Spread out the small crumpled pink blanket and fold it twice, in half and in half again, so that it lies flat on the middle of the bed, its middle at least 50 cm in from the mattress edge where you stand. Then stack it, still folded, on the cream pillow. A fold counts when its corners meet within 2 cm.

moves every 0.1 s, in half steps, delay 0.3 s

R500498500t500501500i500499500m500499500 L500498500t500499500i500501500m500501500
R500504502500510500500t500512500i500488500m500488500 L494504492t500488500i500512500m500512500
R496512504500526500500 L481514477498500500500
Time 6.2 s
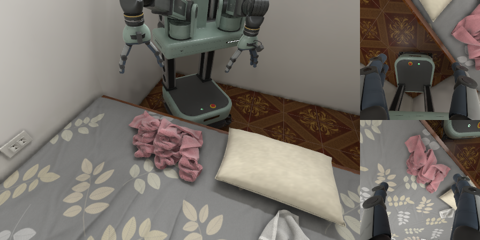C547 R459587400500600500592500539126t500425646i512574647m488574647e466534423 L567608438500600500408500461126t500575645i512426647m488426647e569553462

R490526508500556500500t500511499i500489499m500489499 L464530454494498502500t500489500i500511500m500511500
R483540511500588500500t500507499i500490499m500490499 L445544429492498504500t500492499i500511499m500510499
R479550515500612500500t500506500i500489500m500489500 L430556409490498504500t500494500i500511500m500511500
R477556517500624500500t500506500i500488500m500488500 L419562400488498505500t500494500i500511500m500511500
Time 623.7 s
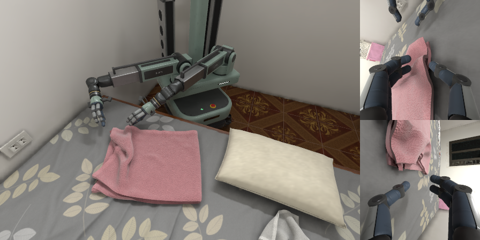C547 R394672406535534413503407464040t500471646i512528647m488527647e394651471 L432677412424543451506580560036t500527645i512475646m488474646e494651460

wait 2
R518500501508498506500t500499500i500501500m500502500
R534504502519498511500t500497500i500502500m500503500
R546508504525498517500
R548510504527498517500t500497500i500503500m500503500
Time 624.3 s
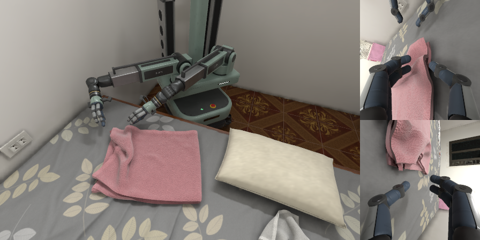C547 R394672406535535413503407464040t500471646i512528647m488528647e394651471 L433676412423542451506580560036t500527645i512475646m488474646e496651461

R548510502527498517500
R550510502529496517500t500498500i500503500m500503500
R550510502529496517500t500498500
R548512500527496517500
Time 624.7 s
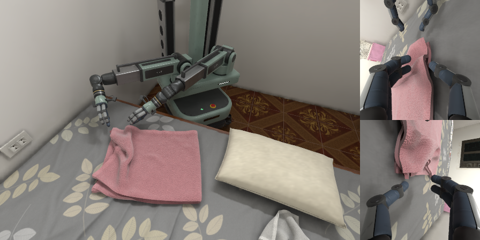C547 R401674407532549419512413452045t500468646i512530647m488531647e401646470 L433676412423542451506580560036t500527645i512475646m488474646e496651461

R536510494519498511500
R521508487
R511506481
R507504478
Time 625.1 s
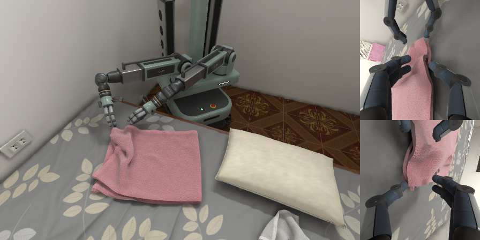C547 R410677407528566430521425438049t500466646i512532647m488533647e413640465 L433676412423542451506580560036t500527645i512475646m488474646e496651461

R503500480
R499496484
R495494486
R495492486
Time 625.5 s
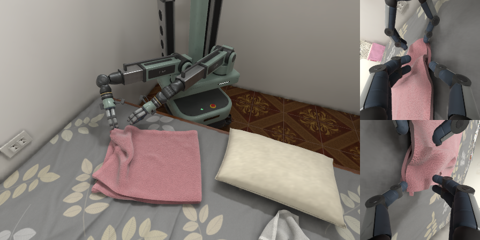C547 R411678404528567431522426437050t500466646i512533647m488533647e414640461 L433676412423542451506580560036t500527645i512475646m488474646e496651461

R495490488
R493490488
R494490490
R494490490
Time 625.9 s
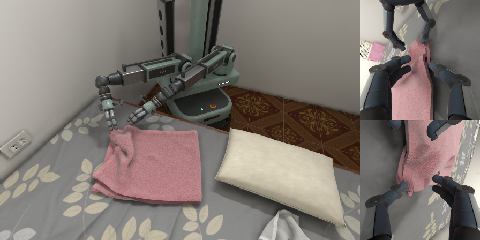C547 R410678402528567431522426437050t500466646i512533647m488533647e413640460 L433676412423542451506580560036t500527645i512475646m488474646e496651461

R494490490
R494490490
R496492492
hold
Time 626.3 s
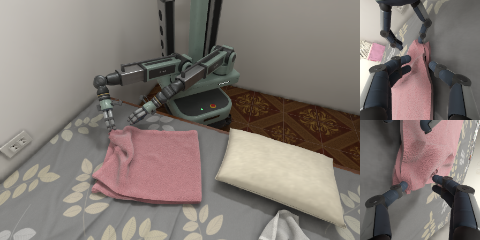C547 R409676400528567431522426437050t500466646i512533647m488533647e412639458 L433676412423542451506580560036t500527645i512475646m488474646e496651461

hold
hold
hold
hold
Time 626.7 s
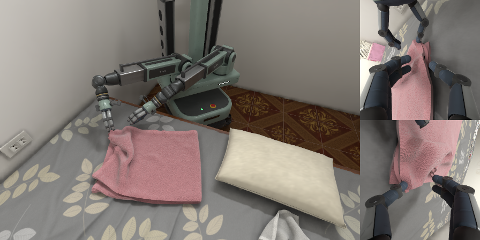C547 R408675399528567431522426437050t500466646i512533647m488533647e411638457 L433676412423542451506580560036t500527645i512475646m488474646e496651461

R498494504
R494490510498500500500
R493488514496500498500
R491488516494500498500t500501500m500499500
R483488517488500495500
R473488517482500491500i500499500
R465490520477502489500t500501500
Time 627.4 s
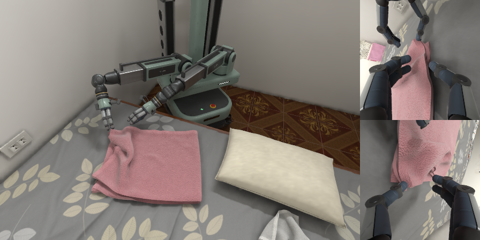C547 R407674401528565430521424438050t500466646i512533647m488533647e409637459 L433676412423542451506580560036t500527645i512475646m488474646e496651461

R463490520477502489500m500499500
R461492522477502489500t500504499i500497499m500496499
R461492520477500487500t500501500i500499500m500499500
R461492520475500487500t500504499i500497499m500497499
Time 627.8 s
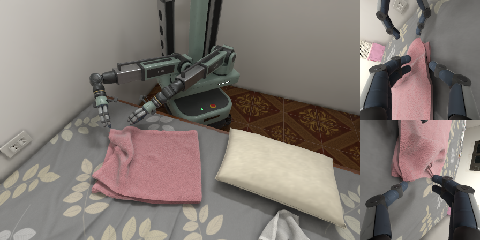C547 R402672404531555422516416447048t500467646i512532647m488532647e404641465 L433676412423542451506580560036t500527645i512475646m488474646e496651461

R465494518477502489500t500500501i500499500m500499500
R477494513484502493500m500499500
Rt500499500
Rm500501500
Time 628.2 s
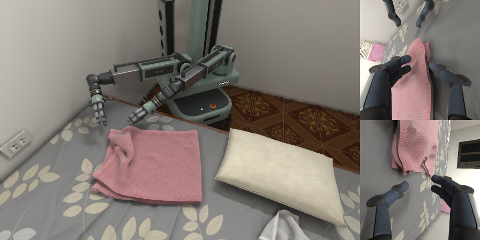C547 R396671407534543416510410458043t500470645i512530646m488530646e398645469 L433676412423542451506580560036t500527645i512475646m488474646e496651461

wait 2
R500498500
R500494500 L502494500
R500484500e498488500 L502484500e500488502
R502468500e500472500 L502468500e500472500
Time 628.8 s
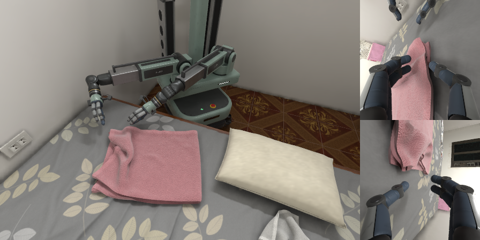C547 R393671408534538414508408463044t500469645i512530646m488530646e395648472 L433676412423542451506580560036t500527645i512475646m488474646e496651461

R502450500e498454498 L500450500e500456500
R502442500e500446500 L500442500e498446500
R502444500e498448500 L500444500e500448500
R502450500e498452500 L502450500e500454500
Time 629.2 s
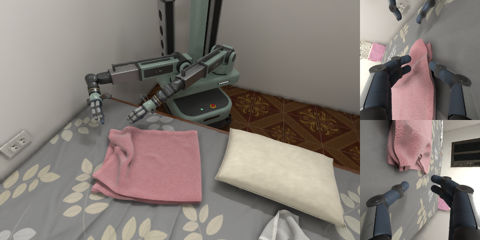C547 R393666408534538414508408463044t500469645i512530646m488530646e395644472 L433672412423542451506580560036t500527645i512475646m488474646e496647461

R500452500e498454500 L502452500e500456502
R500454500e498456500 L502454500e500458502
R500456500e498458500 L502456500e500460502
R502456500e500460500 L500458500e500460500
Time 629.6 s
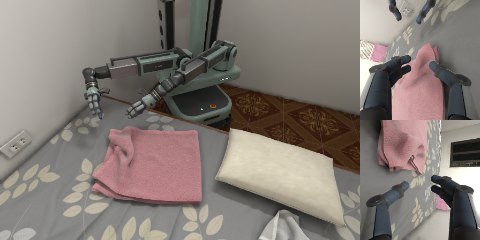C547 R393657408534538414508408463044t500469645i512530646m488530646e395635472 L433663412423542451506580560036t500527645i512475646m488474646e496638461

R502458500e498460500 L500458500e500462500
R502458500e498460498 L500458500e500462500
R502458500e500460498 L502458500e500460500
R502458500e498460500 L502458500e502460502
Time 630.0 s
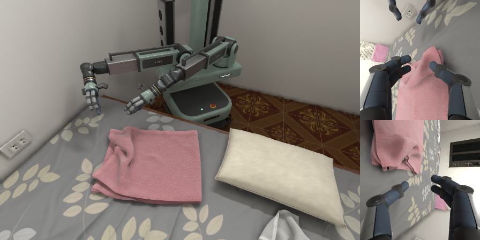C547 R393650408534538414508408463044t500469645i512530646m488530646e395628472 L433656412423542451506580560036t500527645i512475646m488474646e496631461

R502462500e498464500 L502464500e500464500
Re498476500 L502476500e500478500
hold
hold
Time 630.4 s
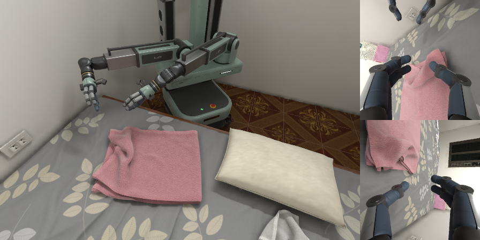C547 R393644408534538414508408463044t500469645i512530646m488530646e395623472 L433650412423542451506580560036t500527645i512475646m488474646e496626461

hold
L518502501498496498500t500499500m500501500
L536510502498492496500t500497500i500502500m500502500
L566522503498484490500t500499500i500500501m500501500
R500496500 L590530502497476484500
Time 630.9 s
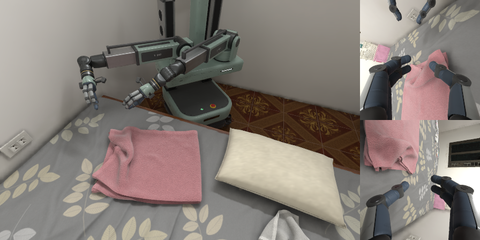C547 R393642408534538414508408463044t500469645i512530646m488530646e395620472 L433648412423542451506580560036t500527645i512475646m488474646e496623461

L608536503497472480500
L616538502497470480500
L618540504497470480500i500501499
L616542504497470480500
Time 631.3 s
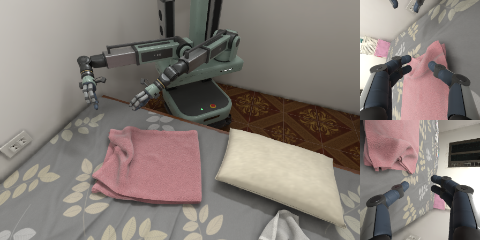C547 R393642408534538414508408463044t500469645i512530646m488530646e395620472 L442651412430545445505581559033t500526645i512475647m488475646e501624465

L616542502497470478500
L616542502497470478500
L616542502497470478500
L616542502497468480500
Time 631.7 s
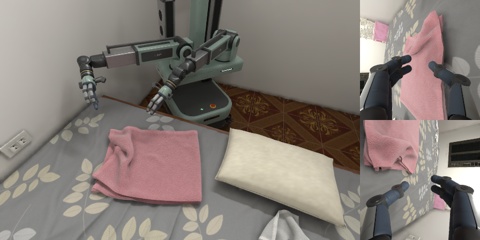C547 R393642408534538414508408463044t500469645i512530646m488530646e394620472 L465660413448552432505581558033t500526645i512475646m488475646e513628475

L616542502497468480500
L616542502497468480500
L614542503497470478500
L604538503497472480500
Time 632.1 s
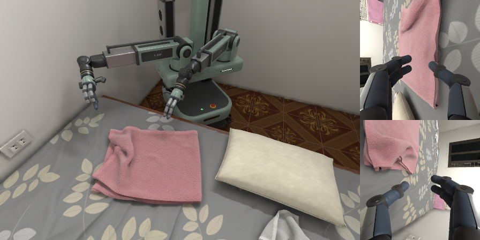C547 R393642408534538414508408463044t500469645i512530646m488530646e394620472 L485668413468556423504582558033t500526645i512476646m488475646e521633481

L580528502499478484500
L556518501500486490500
L530510501
L514504499500496498500
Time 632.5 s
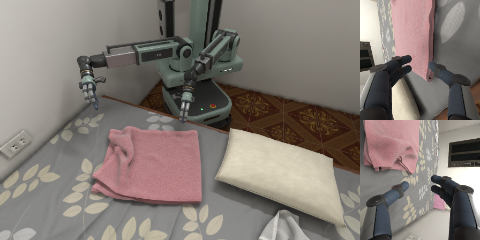C547 R393642408534538414508408463044t500469645i512530646m488530646e394620472 L503674413486557419504582557033t500526645i512476646m488475646e525637483

hold
hold
hold
R520512505502498502500t500499500i500501500 L506504492
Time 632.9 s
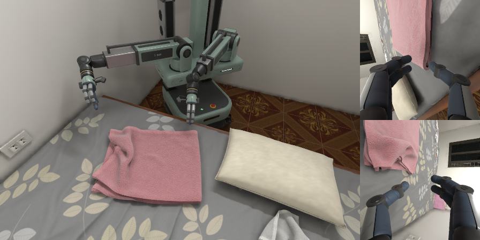C547 R393642408534538414508408463044t500469645i512530646m488530646e394620472 L510677413494557418504582557033t500526645i512476646m488475646e527638484

R540528508504496504500t500498500i500502500m500501500 L511512483
R557540509506494506500 L517516477
R560544507506492506500t500498500i500502500m500502500 L517518477
R562546505506492506500 L517518477
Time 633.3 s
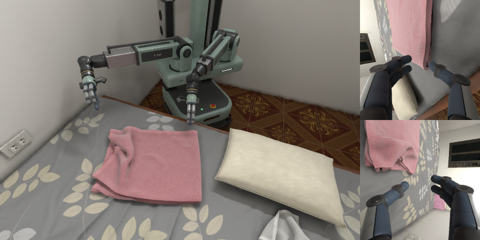C547 R396644409535539415509408462045t500468645i512530646m488530646e397621472 L511678412494557418504582557033t500526645i512476646m488475646e528639483

R562548505506494506500t500498500i500502500m500502500 L517520477
R562548505506494506500m500502500 L517518475
R562548505506494506500t500498500i500502500m500502500 L517516475
R562548505508492506500 L513512477
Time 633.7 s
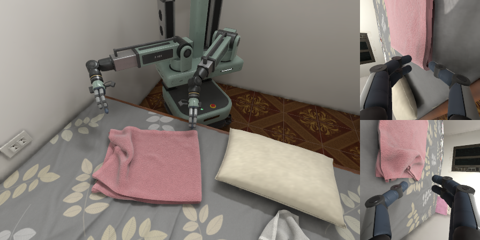C547 R406653410537543418514410459048t500467645i512532646m488532646e405626473 L513681408494557418504582557033t500526645i512476646m488475646e530642479

R562548505508492508500t500498500i500502500m500502500 L507506478
R562548505506492508500 L503500478
R562548505506494508500t500498500i500502500m500502500 L503498478
R562548505506494506500 L503496480
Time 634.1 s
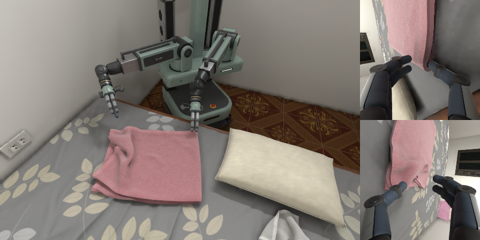C547 R415660411538547420517412457051t500465645i512533646m488533646e412630473 L515684404494557418504582557033t500526645i512476646m488475646e531644476

R562548503506494506500i500502500m500502500 L501494482
R558538501506492504500 L501494482
R554526495504494504500t500499500 L501492482
R550518494504494502500 L501494482
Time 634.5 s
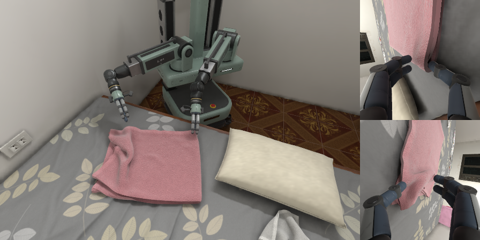C547 R426669411539551424523414454055t500463645i512535646m488535646e421635473 L516683401494557418504582557033t500526645i512476646m488475646e531644473

R550516492502494502500t500498500i500502500m500501500 L499496482
R550516492502494502500 L499496480
R550516490502494502500m500502500 L499496480
R550516490502494502500 L501496480
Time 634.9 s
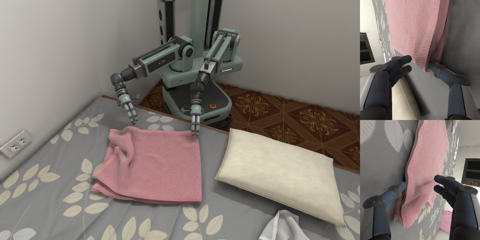C547 R436675411541554427526416453057t500462645i512536646m488536646e430638471 L516683397494557418504582557033t500526645i512476646m488475646e531643469

R546514492502494502500 L501498482
R532508494
R518502497i500500501 L500498494
L500498498
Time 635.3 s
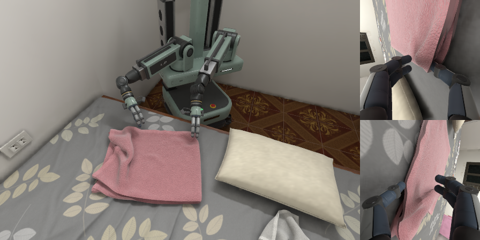C547 R445678409543555429529417453059t500461645i512538646m488538646e436640469 L515682394494557418504582557033t500526645i512476646m488475646e530643466

hold
hold
L500494502496500500500
L498488504494500500500
L498484506492500500500
